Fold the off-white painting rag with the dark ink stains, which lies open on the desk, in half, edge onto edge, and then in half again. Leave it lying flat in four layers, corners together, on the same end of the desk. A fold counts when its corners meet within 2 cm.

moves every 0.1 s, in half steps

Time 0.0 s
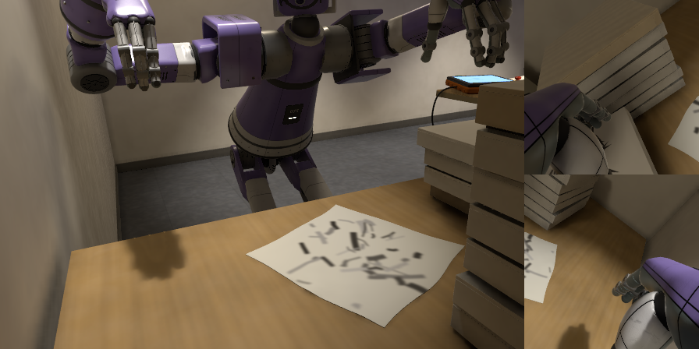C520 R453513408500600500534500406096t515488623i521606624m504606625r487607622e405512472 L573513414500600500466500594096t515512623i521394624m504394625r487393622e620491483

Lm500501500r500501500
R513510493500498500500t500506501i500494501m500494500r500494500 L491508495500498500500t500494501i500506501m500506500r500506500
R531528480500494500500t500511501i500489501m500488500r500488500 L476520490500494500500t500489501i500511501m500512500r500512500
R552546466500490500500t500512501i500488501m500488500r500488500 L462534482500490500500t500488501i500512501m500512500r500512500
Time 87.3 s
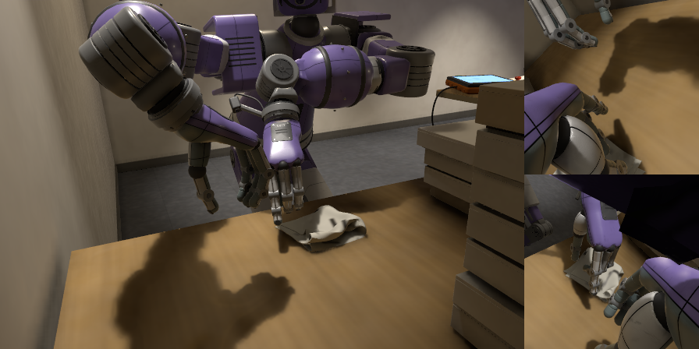C520 R484551373500600500585500552032t515524624i521570625m504570626r488570622e459505428 L503569407506600501501499600041t515466625i522384620m504436625r488435621e571523459

Lt498517500m500488501r501483503
Lm500488501r501483502
Lm500487501r500483501
Lm500487500r499482499
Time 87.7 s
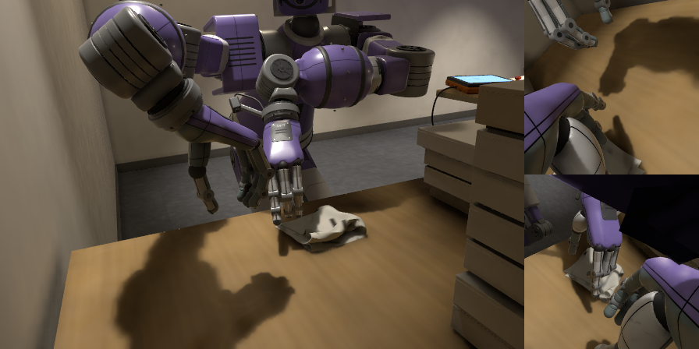C520 R484551373500600500585500552032t515524624i521570625m504570626r488570622e459505428 L503569407506600501501499600069t513482625i523377616m504419626r488412624e571523459

Lm500488499r498482498
Lr498482497
Lr499483495
Lr499483494
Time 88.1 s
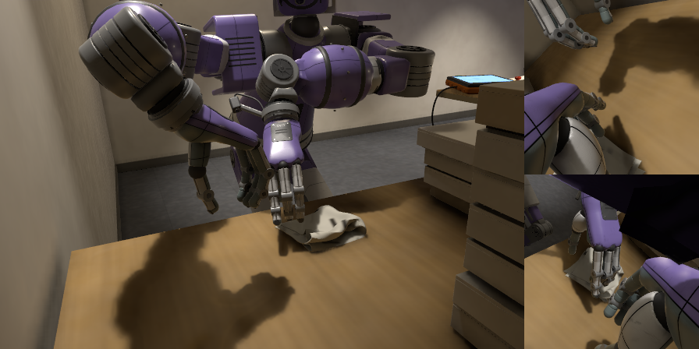C520 R484551373500600500585500552032t515524624i521570625m504570626r488570622e459505428 L503569407506600501501499600075t513483625i523377616m504410625r486389619e571523459

Lr499483493
Lr499488494
Lr499491495
L501500498500498500500
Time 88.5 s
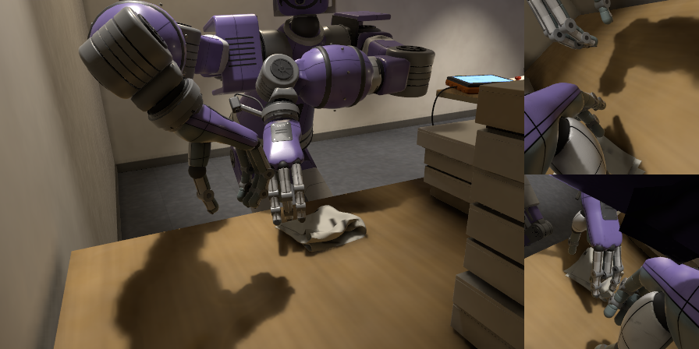C520 R484551373500600500585500552032t515524624i521570625m504570626r488570622e459505428 L503569407506600501501499600074t513483625i523377616m504410625r485373612e571523459

L503500490500490500500
L507500479502480501500
L509502469502470501500
L512504464502464501500e464486499
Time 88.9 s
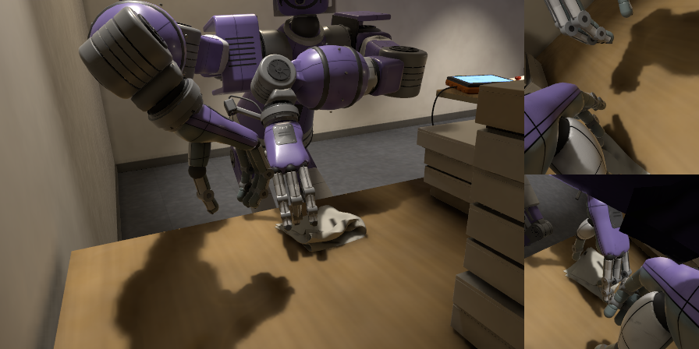C520 R484551373500600500585500552032t515524624i521570625m504570626r488570622e459505428 L504570402505600503484498599074t513483625i523377616m504410625r485371611e568523459

L512508464500464500500e460478499
L512508464500464500500e454486501
L509508469500470500500e460498504
L507506479500480500500e471500503
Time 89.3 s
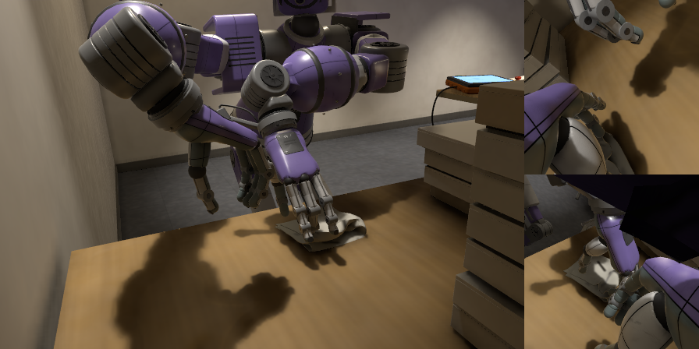C520 R484551373500600500585500552032t515524624i521570625m504570626r488570622e459505428 L507571395504600505462497592074t513483625i523377616m504410625r485371611e559520460

L504504488500490500500
L501502498500496500500
hold
hold
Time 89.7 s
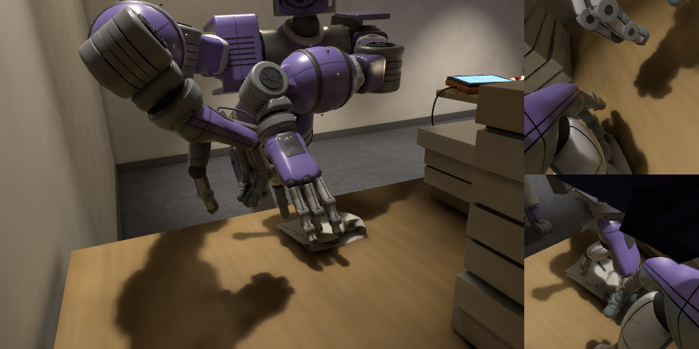C520 R484551373500600500585500552032t515524624i521570625m504570626r488570622e459505428 L507572395503600505459497591074t513483625i523377616m504410625r485371611e557520460

L500514500
L499526502
L499528502
L499522502
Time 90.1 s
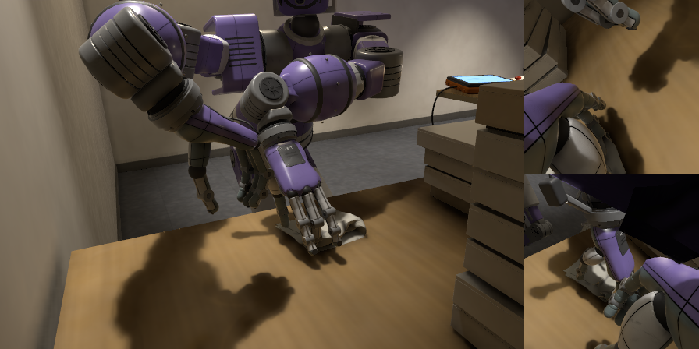C520 R484551373500600500585500552032t515524624i521570625m504570626r488570622e459505428 L507576395503600505459497591074t513483625i523377616m504410625r485371611e557523460

L499518502
L498514504
hold
L499508502
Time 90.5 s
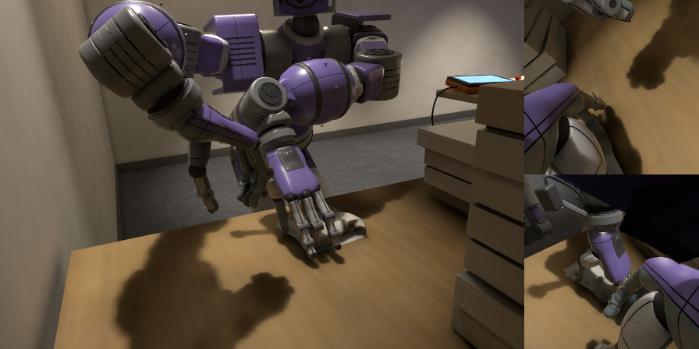C520 R484551373500600500585500552032t515524624i521570625m504570626r488570622e459505428 L507578395504600504459498591075t513483625i523377616m504409624r485371611e556524460

hold
hold
L499508502500500500500
L499508502498500499500
hold
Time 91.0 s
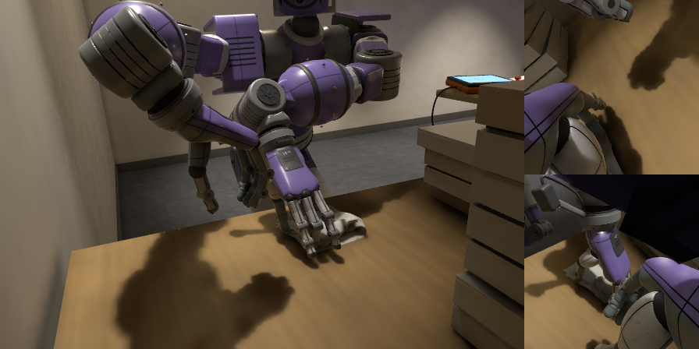C520 R484551373500600500585500552032t515524624i521570625m504570626r488570622e459505428 L506578395505600502459500591075t513483625i523377616m504409625r485371611e556524460

hold
Lt500502500
Lt499509500
hold
hold
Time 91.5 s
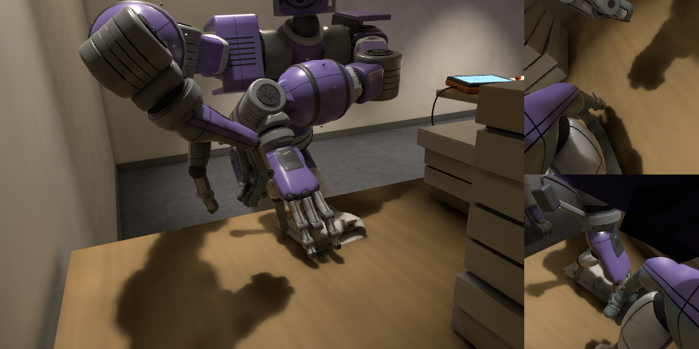C520 R484551373500600500585500552032t515524624i521570625m504570626r488570622e459505428 L507578395505600502459500591080t512488625i523377616m504409624r485371611e556524460

hold
hold
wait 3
L498504504496500498500
L497502505491500495500
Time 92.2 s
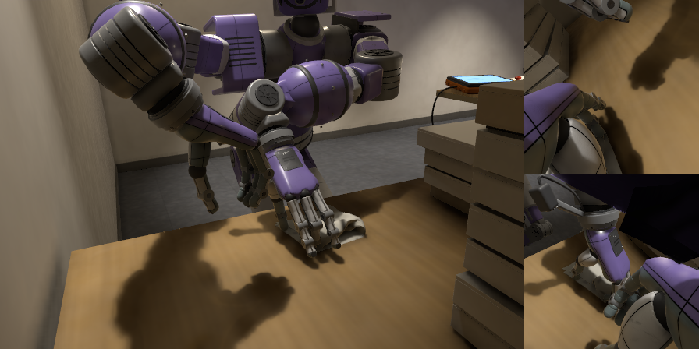C520 R484551373500600500585500552032t515524624i521570625m504570626r488570622e459505428 L506578395506600500459502591080t511489624i523377616m504410625r485371611e556524460

L499500506488502494500
L498498504487502491500
L499490502490500493500
L498478504
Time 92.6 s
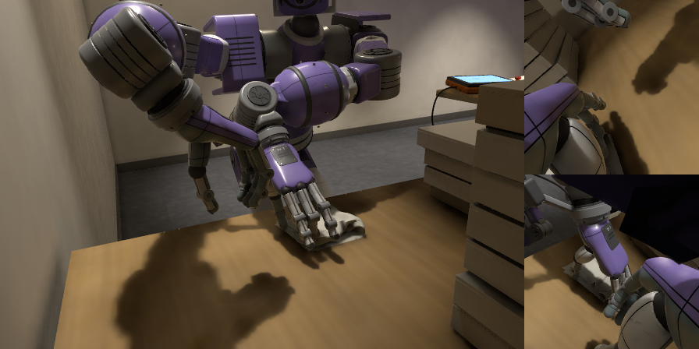C520 R484551373500600500585500552032t515524624i521570625m504570626r488570622e459505428 L506576396511599493459511591083t512491624i523377616m504409625r485371611e556524460

L495458509500500500500
L492444516504500502500
L494460512
L497484505502500501500
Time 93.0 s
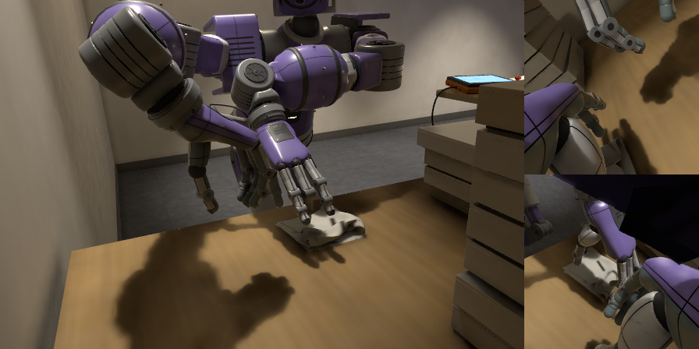C520 R484551373500600500585500552032t515524624i521570625m504570626r488570622e459505428 L505567398510599494459510591083t512492624i523377616m504409625r485371611e557520460

hold
hold
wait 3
L516490517501498503500t503504500i498522509m500501500r503528510
L534478538502496505500i498527509r503533510
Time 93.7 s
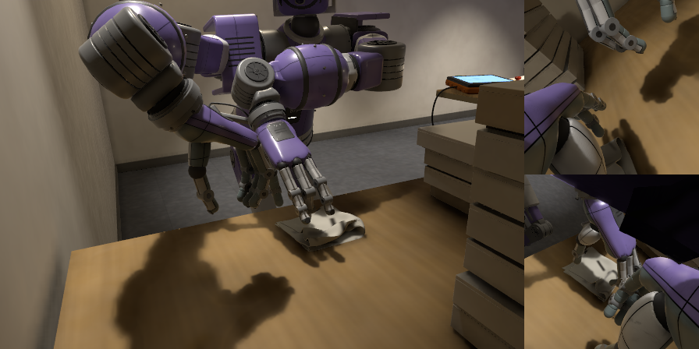C520 R484551373500600500585500552032t515524624i521570625m504570626r488570622e459505428 L506567399509599495459509591081t512492625i522383619m504410625r486378615e559520459

L551472554503496506500i499523506r502527507e579480496
L556472561505496507500i500511500r500514501e586466500
L562476566507494508500i500504500r500506500e586456504
L563482569507494508500t500499500i500501500r500505500e583464509
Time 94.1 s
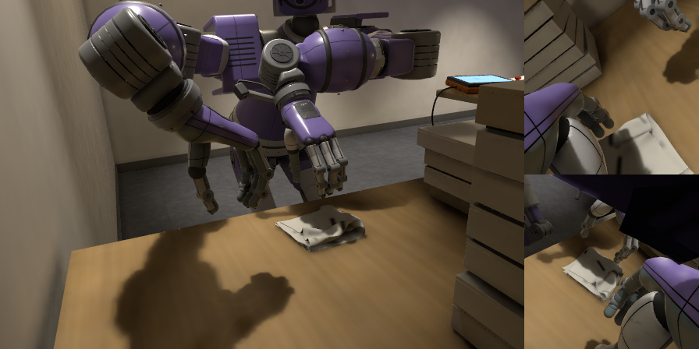C520 R484552373500600500585500552032t515524624i521570625m504570626r488570622e459505428 L517561412504600497455504589072t515496624i521407625m504410625r487408621e576514459

L554488560505494507500t501500500i500504500e566470512
L541494546504496505500t501500500e548474512
L523498525t500501500e528480508
L509500509
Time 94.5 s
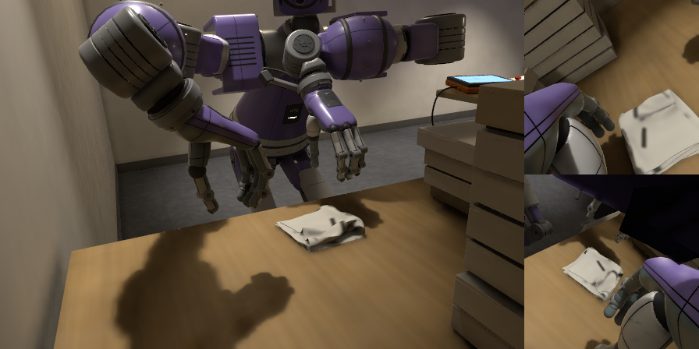C520 R484551373500600500585500552032t515524624i521570625m504570626r488570622e459505428 L526559422500600499453501588070t515496624i521411625m504410625r488410622e588508462

hold
hold
L494504477504500502500
L492510451507502504500
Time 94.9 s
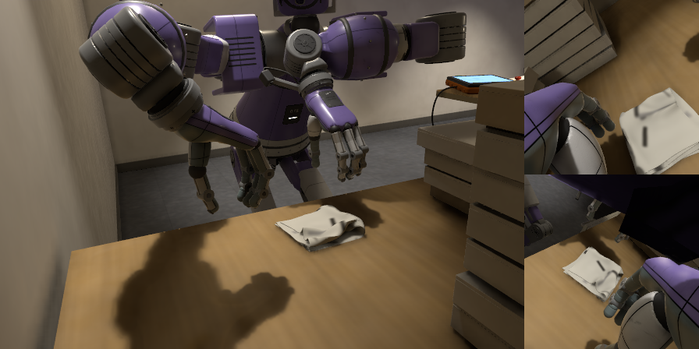C520 R484551373500600500585500552032t515524624i521570625m504570626r488570622e459505428 L526560420499600500453499588071t515496624i521411625m504410625r488410622e587508461

L490520434509504505500
L490528429511504506500
L489536443509504505500
L493540462507502504500
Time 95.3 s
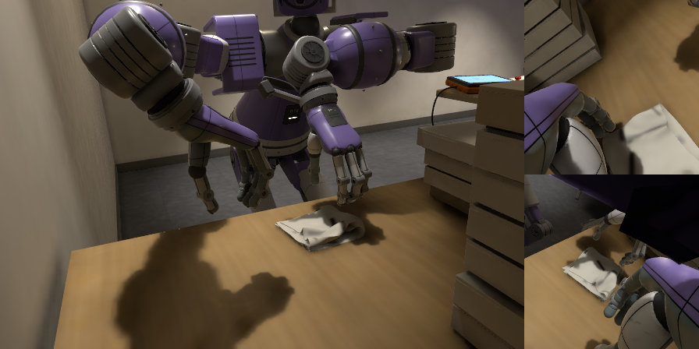C520 R484551373500600500585500552032t515524624i521570625m504570626r488570622e459505428 L523565407496600508455491589071t515496624i521411625m504410625r488410622e582513460

L495542484e489518499
L498542495499502502500
L500534500
L501526503e502526501
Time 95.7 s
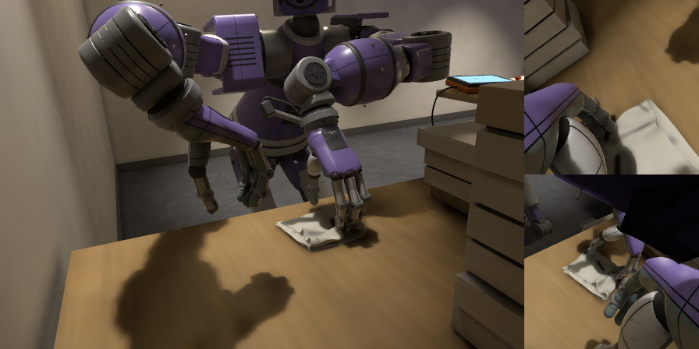C520 R484551373500600500585500552032t515524624i521570625m504570626r488570622e459505428 L523573405495599510457489589071t515496624i521411625m504410625r488410622e580517460

L499516502e499528502
L500510500e499522502
L500506500
hold
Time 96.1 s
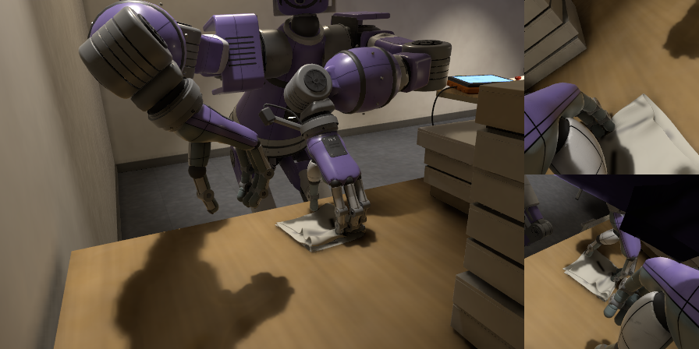C520 R484551373500600500585500552032t515524624i521570625m504570626r488570622e459505428 L523576405495599509457490589070t515496624i521411625m504411625r488410622e580521460

hold
Lm500500501
hold
L500498500
L501480503i500499500
L503460508
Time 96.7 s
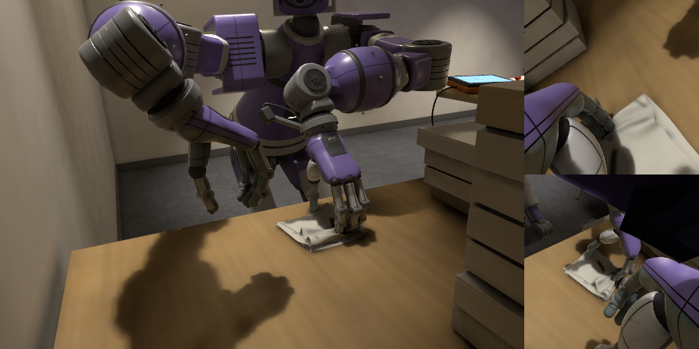C520 R484551373500600500585500552032t515524624i521570625m504570626r488570622e459505428 L523574406495599509457490589070t515496624i521411625m504411626r488410622e581520460

L505444521496498498500
L506438537493496496500m500500499
L509440552491496495500
L511450560491496495500e522466505
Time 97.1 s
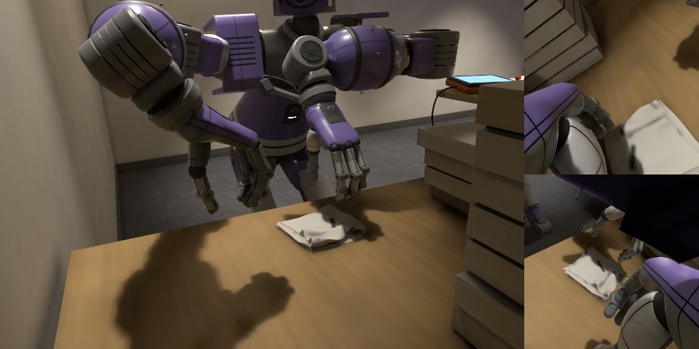C520 R484551373500600500585500552032t515524624i521570625m504570626r488570622e459505428 L524562412497600505455495589071t515496624i521410625m504411625r488410622e584515461

L512462556492496494500e518456505
L509474548494498495500e513456505
L506490528e505474503
hold
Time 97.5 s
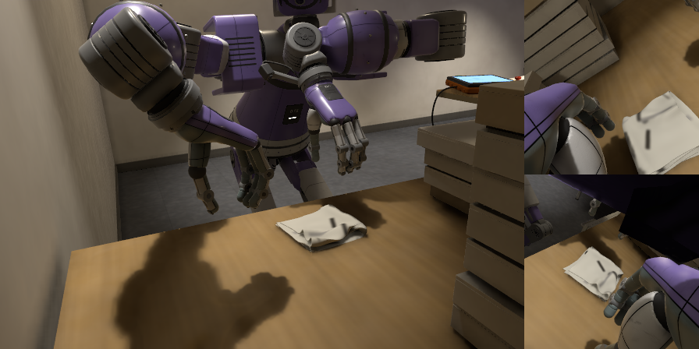C520 R484551373500600500585500552032t515524624i521570625m504570626r488570622e459505428 L526556422500600499453501588071t515496624i521410625m504411625r488410622e588507462

hold
hold
hold
hold
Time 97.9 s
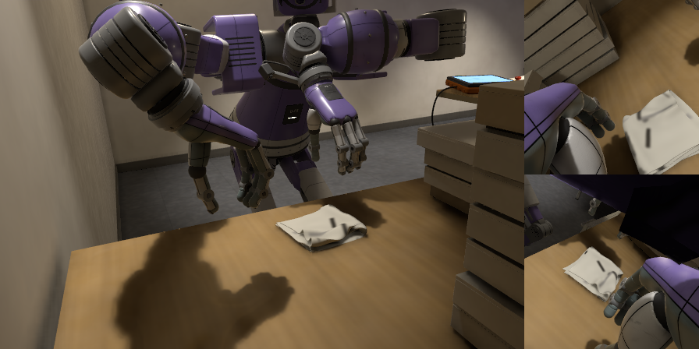C520 R484551373500600500585500552032t515524624i521570625m504570626r488570622e459505428 L526556422500600500453500588071t515496624i521410625m504411625r488410622e588507462

hold
hold
hold
hold
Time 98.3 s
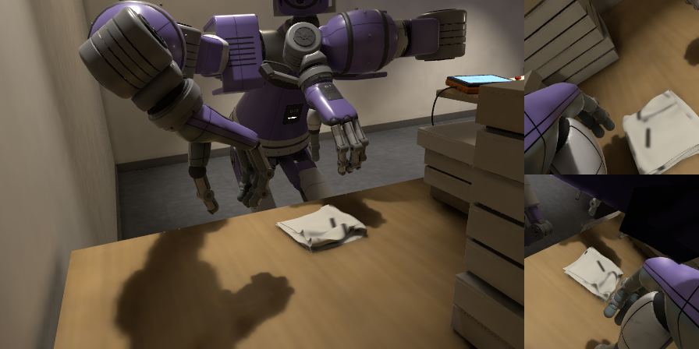C520 R484551373500600500585500552032t515524624i521570625m504570626r488570622e459505428 L526556422500600500453500588071t515496624i521410625m504411625r488410622e588507462

done
